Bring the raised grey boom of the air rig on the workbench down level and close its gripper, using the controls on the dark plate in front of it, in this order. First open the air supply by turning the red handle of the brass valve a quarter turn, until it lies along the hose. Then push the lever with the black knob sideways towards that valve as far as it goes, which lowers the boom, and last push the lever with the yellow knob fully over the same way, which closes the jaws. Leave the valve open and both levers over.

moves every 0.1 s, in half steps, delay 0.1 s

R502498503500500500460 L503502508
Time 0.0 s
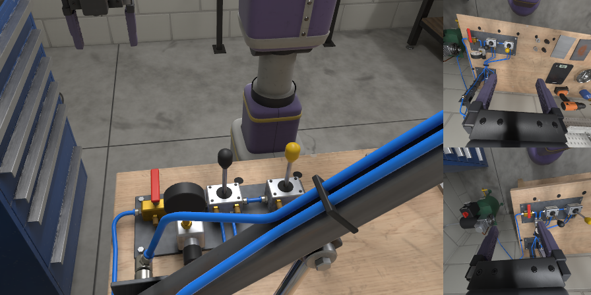C543 R457572381500600500599500514068e442547430 L538533374500600500599500514068e568511415

R510510503497500500460
R521530502493498500460 L505500506
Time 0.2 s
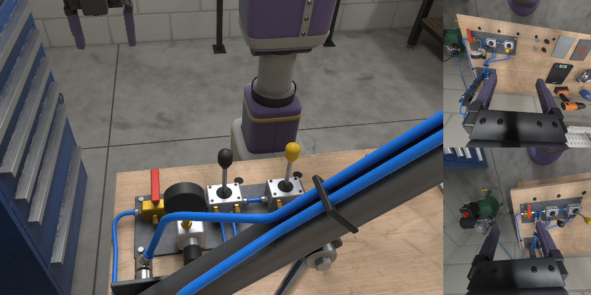C543 R457572381500600500599500514056e442548430 L538533374500600500599500514068e568511415

R534550499487496500460 L505500506
R546566495483496498465
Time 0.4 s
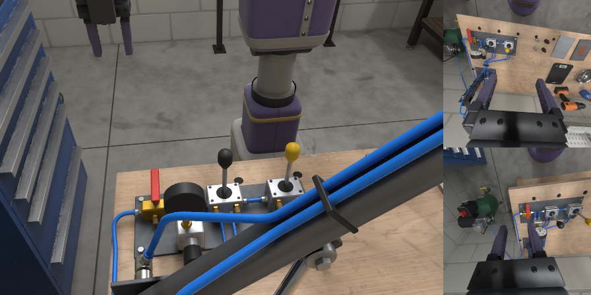C543 R460577380500600497599501515028e441547431 L538533374500600500599500514068e568511415

R557578492478494497500
R564584489472492496500
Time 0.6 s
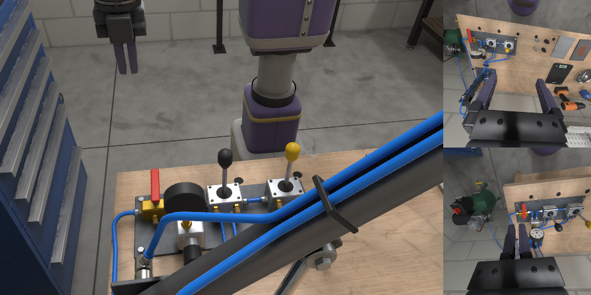C543 R465585379500599490599501517000e440548433 L538533374500600500599500514068e568511415

R564582492474492495500
R558576494478494497500
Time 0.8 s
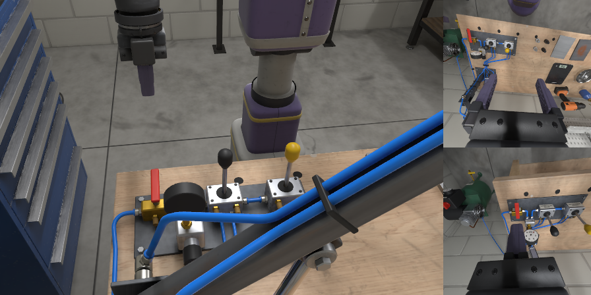C543 R472595378502598480598502519000e440548434 L538533374500600500599500514068e568511415

R549566498483496498500
R537554502490498497500
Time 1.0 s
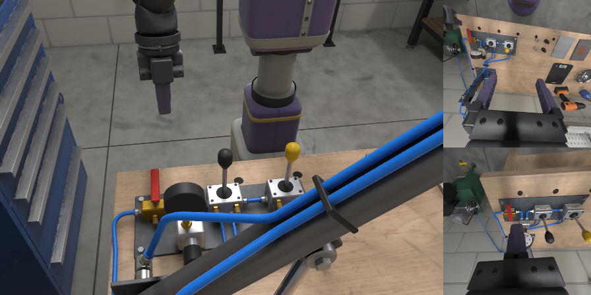C543 R477603377503596473598503521000e440551433 L538533374500600500599500514068e568511415

R522534503496498498500
R510514503497498500500
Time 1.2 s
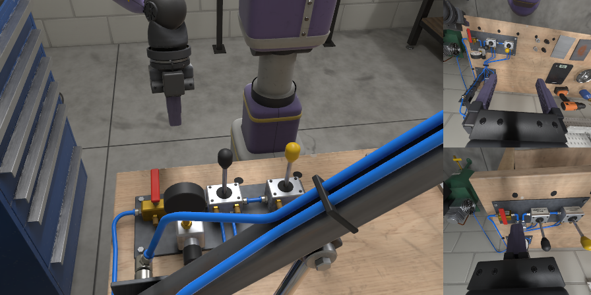C543 R481608377504595470598503522000e441554432 L538533374500600500599500514068e568511415

hold
R502498503
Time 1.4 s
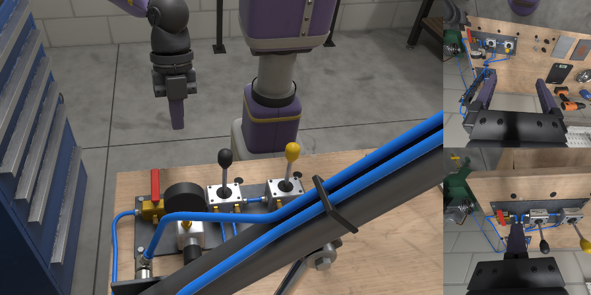C543 R481609377504595469597503522000e441555432 L538533374500600500599500514068e568511415

hold
R498510494499502498500
R494530482499504498500
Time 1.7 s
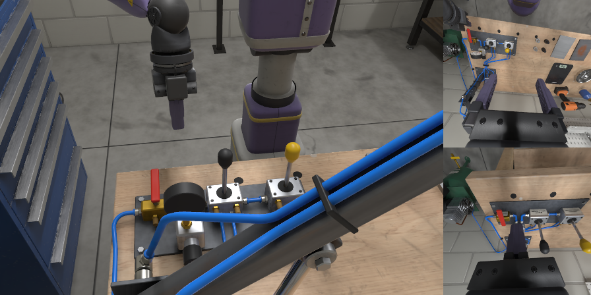C543 R481609377504595469597503522000e442555432 L538533374500600500599500514068e568511415

R494548472498508497500
R494556465495510496500
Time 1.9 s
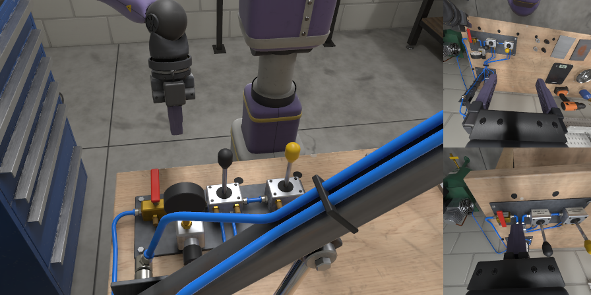C543 R480614374504595469598502520000e443559430 L538533374500600500599500514068e568511415

R494558465495510496500
R496554471
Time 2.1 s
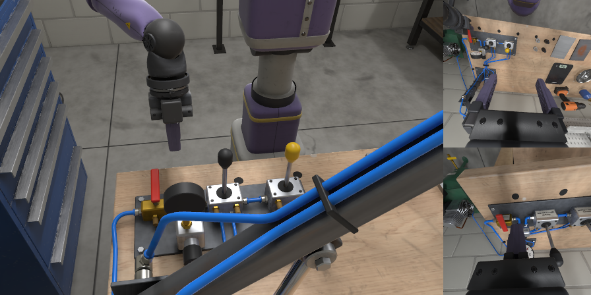C543 R479619370505595468599501517000e444561429 L538533374500600500599500514068e568511415

R493546478497502500500
R488534484
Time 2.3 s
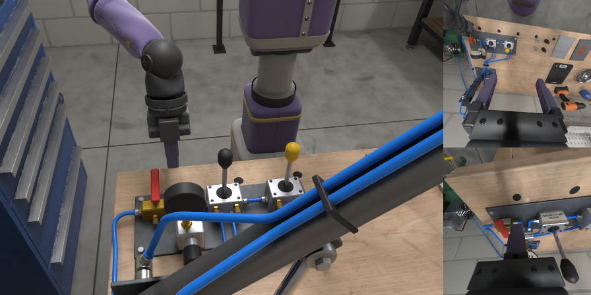C543 R478627366505594467599500514000e447566426 L538533374500600500599500514068e568511415

R480520493
R471510502
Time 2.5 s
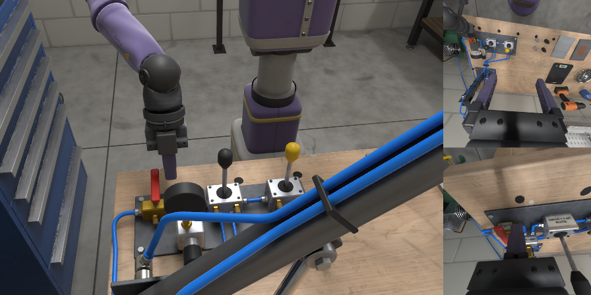C543 R477630364505594466599500514000e447567426 L538533374500600500599500514068e568511415

R465504504
R458500501
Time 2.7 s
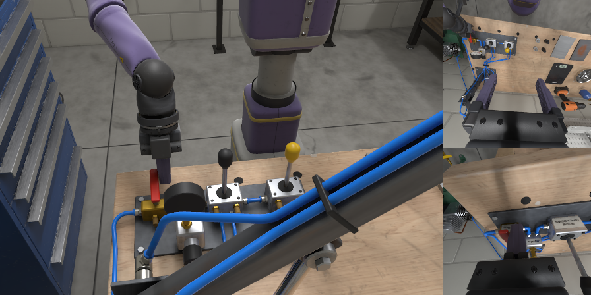C543 R474631364505594466599500514000e447566427 L538533374500600500599500514068e568511415

R458496494
R462494486
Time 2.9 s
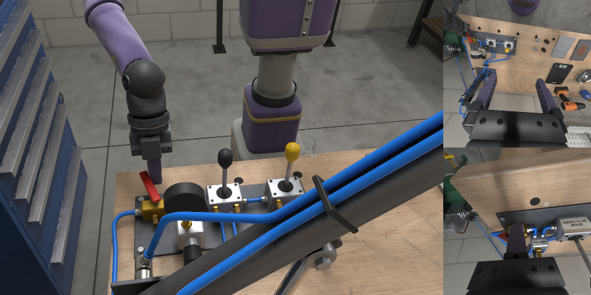C543 R470632364505594466599500515000e446565428 L538533374500600500599500514068e568511415

R467494480
R474496475
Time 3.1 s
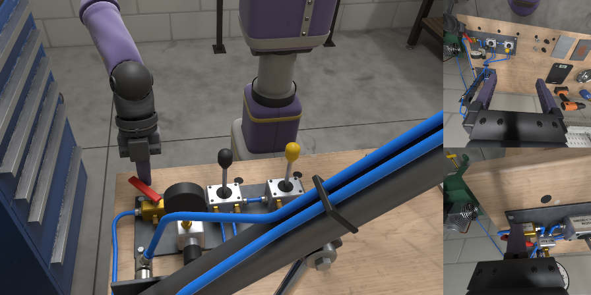C543 R465631362505594466599500514000e446565428 L538533374500600500599500514068e568511415

R478496471
R484496472
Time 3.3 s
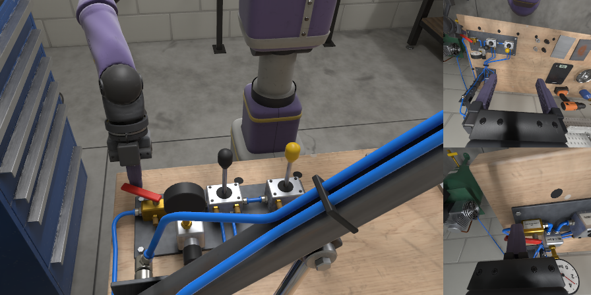C543 R462631359505594466599500514000e446566426 L538533374500600500599500514068e568511415

R489496476
R496496478
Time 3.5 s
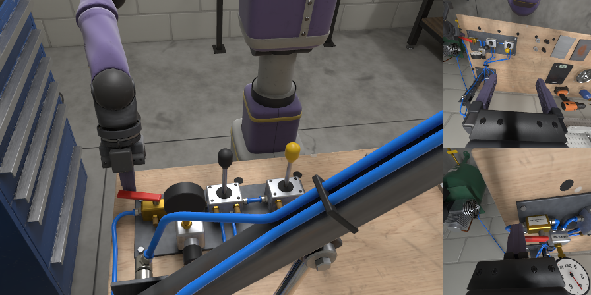C543 R460631356505594466599500515000e448567424 L538533374500600500599500514068e568511415

R500496487
R502496496
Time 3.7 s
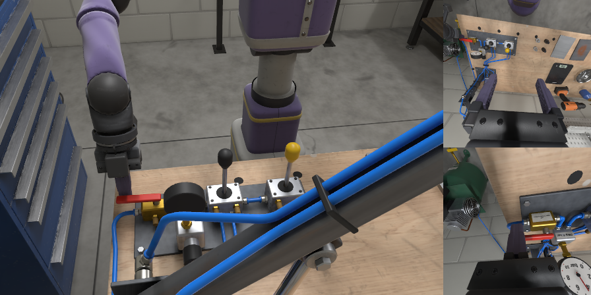C543 R459631353505594466599500514000e450568422 L538533374500600500599500514068e568511415

hold
hold
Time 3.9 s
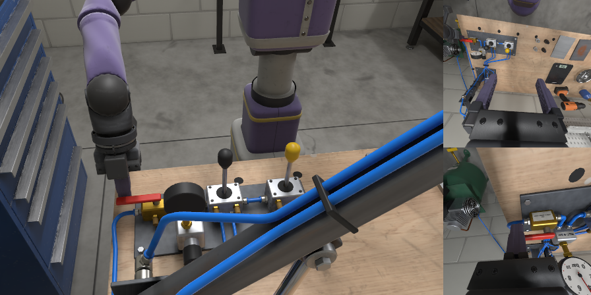C543 R459631353505594467599500514000e450568422 L538533375500600500599500514068e568511415

R503494500
R508486511
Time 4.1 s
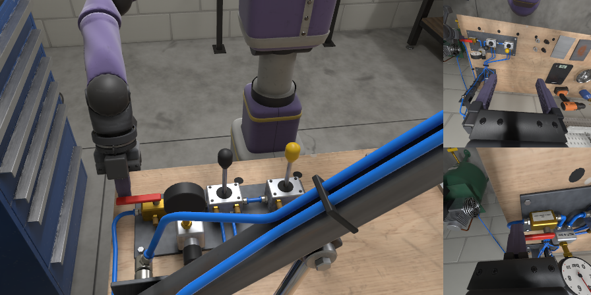C543 R459631353505594467599500514000e450568422 L538533375500600500599500514068e568512415

R519474528
R534466542
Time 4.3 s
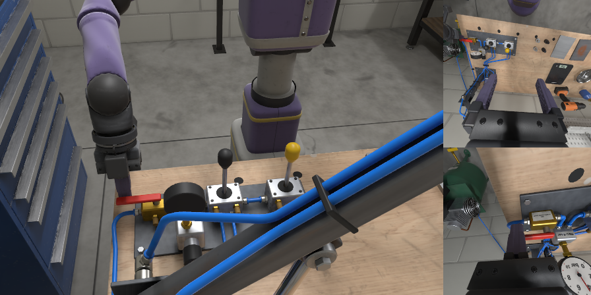C543 R459631353505594466599500514000e449568423 L538533374500600500599500514068e568512415

R548464544501498502500
R564466539501496502500
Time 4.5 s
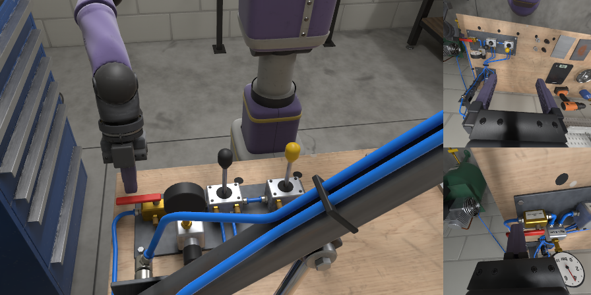C543 R463627357505594466599500514000e446565426 L538533374500600500599500514068e568511415

R578468534501494502500e501494492
R586468528504494502500
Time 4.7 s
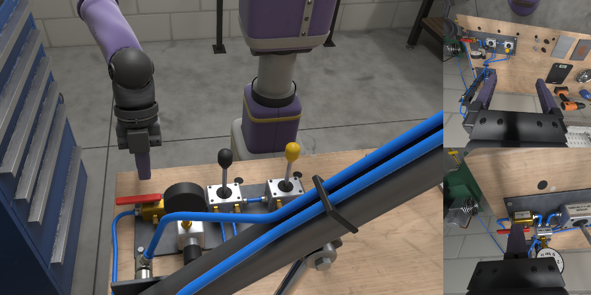C543 R469623361504594466599501516000e445563427 L538533374500600500599500514068e568511415

R589468526504494502500
R596470521503494500500
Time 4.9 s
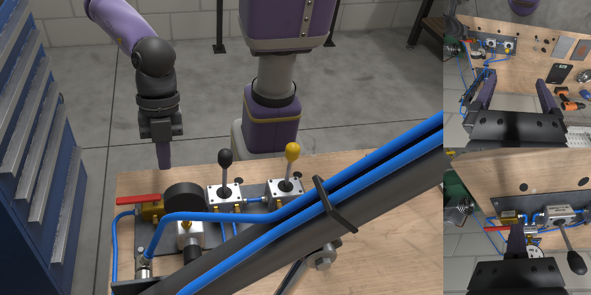C543 R478620364504595468598502518000e446563425 L538533374500600500599500514068e567512415

R598476514503494500500
R592484503501496502500
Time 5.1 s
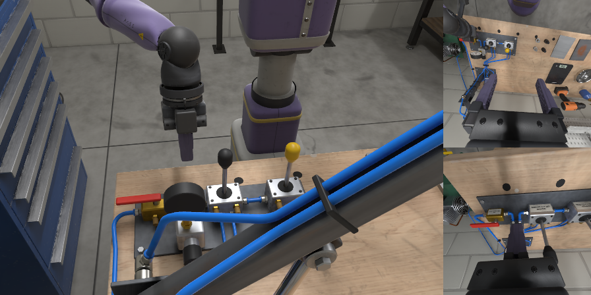C543 R491616366504595469598502520000e451567419 L538533374500600500599500514068e567512415

R584490495
R569494488500498500500
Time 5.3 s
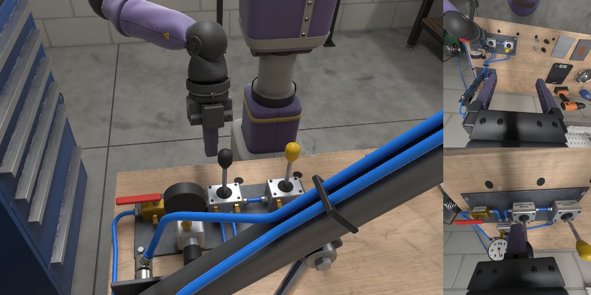C543 R498615366504595469598503521000e454568417 L538533374500600500599500514068e567512415

R551496482
R531496474
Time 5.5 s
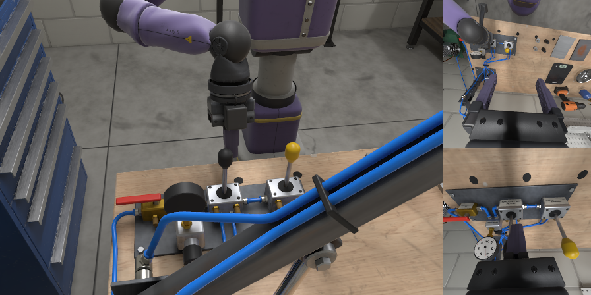C543 R506615364504595469598503522000e459571412 L538533374500600500599500514068e567512415

R514496469
R495498474
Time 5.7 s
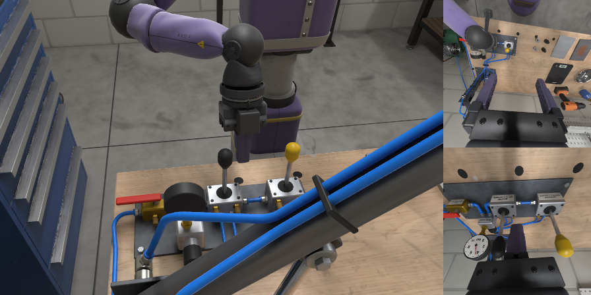C543 R509614361504595470597503522000e463572409 L538533374500600500599500514068e567512415

R484498482
R477498490
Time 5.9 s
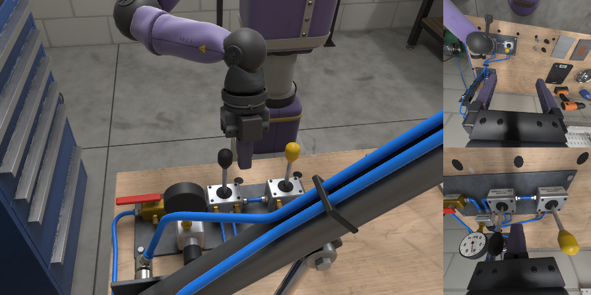C543 R509615357504595470597503522000e464572408 L538533374500600500599500514068e567512415

R472498493
R469498496
